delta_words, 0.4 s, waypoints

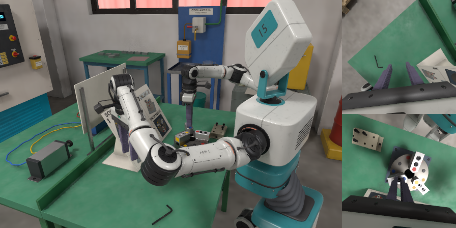R 79 559 1079, 0 100 0, -22 0 -97, 11. L -158 498 741, 0 100 0, -63 0 78, 50. Base. Camera 697, -1 42 91, 100 2 0

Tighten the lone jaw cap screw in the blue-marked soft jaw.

R right 0 cw 50 close 11 L right 0 tipaway 0 B500500500
